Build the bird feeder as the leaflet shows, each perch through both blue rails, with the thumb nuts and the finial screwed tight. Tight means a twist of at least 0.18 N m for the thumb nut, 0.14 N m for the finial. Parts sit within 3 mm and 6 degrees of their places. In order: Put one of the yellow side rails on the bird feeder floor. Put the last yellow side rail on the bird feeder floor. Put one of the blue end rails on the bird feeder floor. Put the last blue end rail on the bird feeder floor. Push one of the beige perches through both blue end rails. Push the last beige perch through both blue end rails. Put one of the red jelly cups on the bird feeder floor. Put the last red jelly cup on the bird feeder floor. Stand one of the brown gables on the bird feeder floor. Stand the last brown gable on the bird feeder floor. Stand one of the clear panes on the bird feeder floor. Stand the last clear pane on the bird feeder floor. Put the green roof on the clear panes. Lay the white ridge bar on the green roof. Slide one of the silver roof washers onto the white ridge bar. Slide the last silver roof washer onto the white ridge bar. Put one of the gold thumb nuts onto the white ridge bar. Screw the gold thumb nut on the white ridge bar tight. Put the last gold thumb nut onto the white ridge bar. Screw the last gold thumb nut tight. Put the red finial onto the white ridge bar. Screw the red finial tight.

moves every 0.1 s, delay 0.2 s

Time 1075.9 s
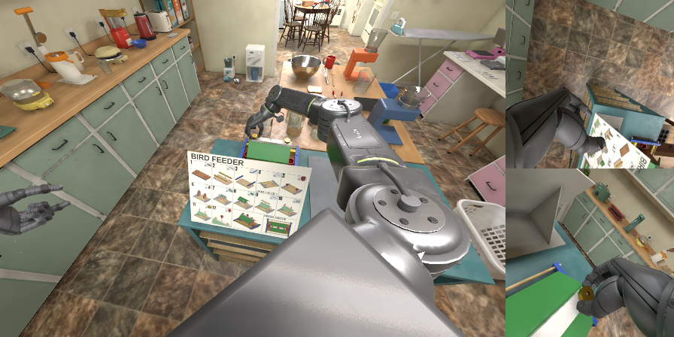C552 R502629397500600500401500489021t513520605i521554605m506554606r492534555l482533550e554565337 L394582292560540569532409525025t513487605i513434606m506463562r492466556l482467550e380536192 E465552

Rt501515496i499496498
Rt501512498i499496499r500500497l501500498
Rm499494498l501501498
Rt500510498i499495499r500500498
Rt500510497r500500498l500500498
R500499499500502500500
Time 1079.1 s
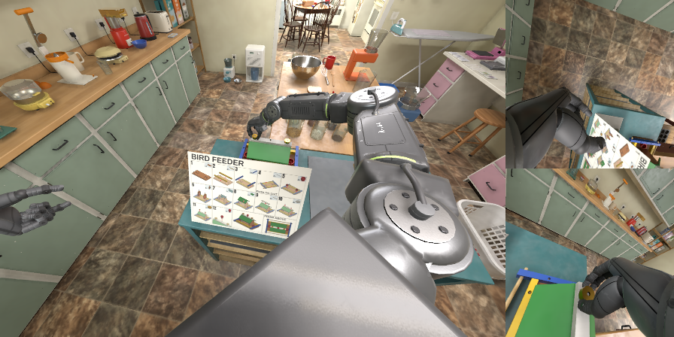C552 R502629397500600500423500564018t512523604i520553605m505555605r492536547l482535543e569556334 L394582292560540569532409525025t513487605i513434606m506463562r492466556l482467550e380536192 E465552

Rt503511497
Rt503512496i499495498m500493497
R501499498500502500500t503514496i499494498m500491497
R501499498500508499500e496492502
R501499498500515499500
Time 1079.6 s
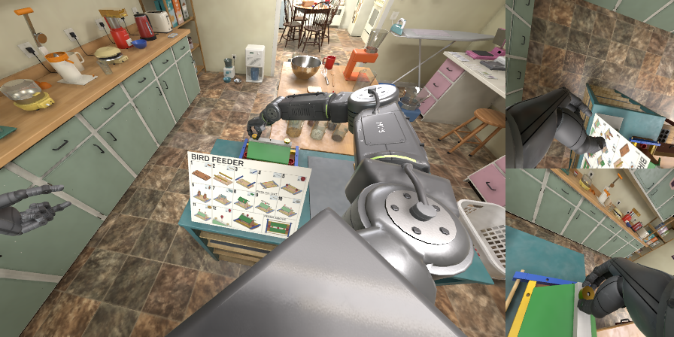C552 R502629397500600500425500566018t513523604i520553605m505555605r492536547l482535543e569556334 L394582292560540569532409525025t513487605i513434606m506463562r492466556l482467550e380536192 E465552

R500499498500520500500t502511497i499495498m500492497
R500499499500521500500t502509498i499496499m500493498
R501499499501515500500t503510497m499492497
R501499499501508500500t503509498m499493498
hold
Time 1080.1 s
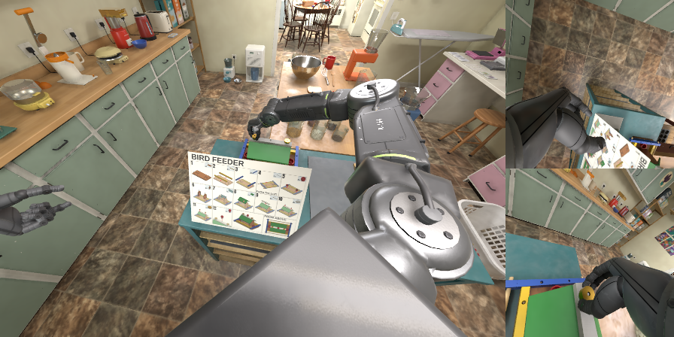C552 R502630397500600500443500582018t512523604i520553605m506555606r492536547l482535543e568553335 L394583292560540569532409525025t513487605i513434606m506463562r492466556l482467550e380536192 E465552

Rt503511497i499495498m500492497
Rt503513497
Rt504514496i499494498m500491496
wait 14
R500499499500506500500
R500499499500512500500
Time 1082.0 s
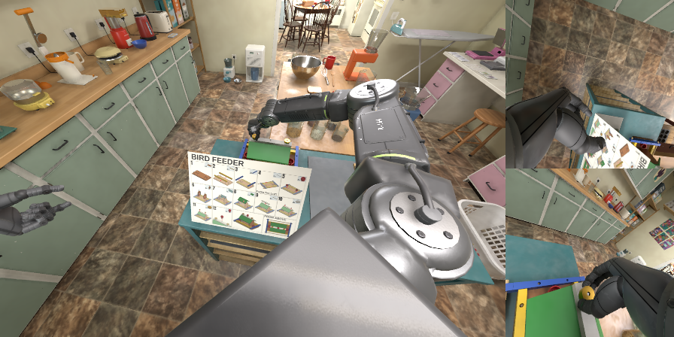C552 R502630397500600500446500584017t513523604i520552605m506555605r492536547l482535543e568553335 L394583292560540569532409525025t513487605i513434606m506463562r492466556l482467550e380536192 E465552

R500499499500516500500
R501498498500516500500
R501498498500512500500
hold
hold
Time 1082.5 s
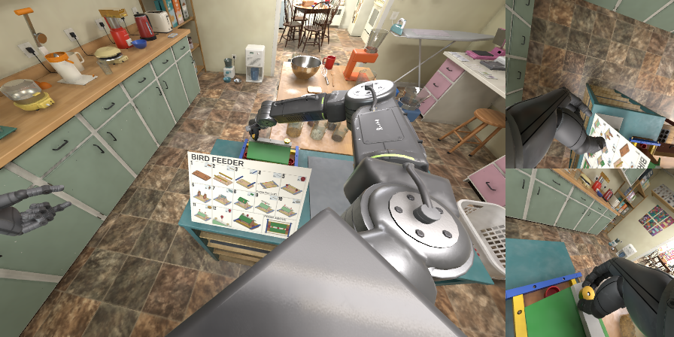C552 R501629397500600500462500593017t512524604i520552605m506555605r492536547l482535543e567554335 L394583292560540569532409525025t513487605i513434606m506463562r492466556l482467550e380536192 E465552

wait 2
R500499499
hold
R500499499500503500500
R501499499500509500500
R501499499500514500500
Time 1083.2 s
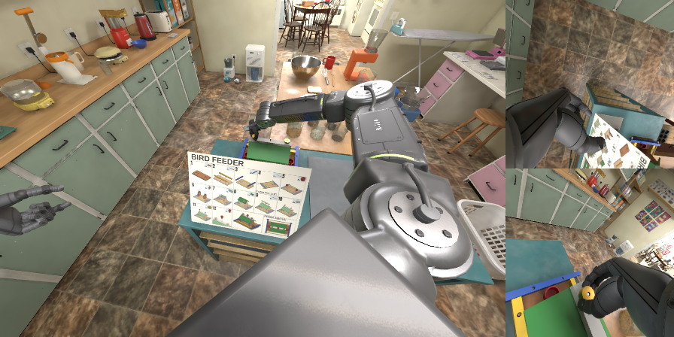C552 R501629397500600500465500594017t513523604i520552605m506555605r492536547l482535543e567554335 L394582292560540569532409525025t513487605i513434606m506463562r492466556l482467550e380536192 E465552

R500499499500516500500e489499504
R500499499500514500500
hold
hold
hold
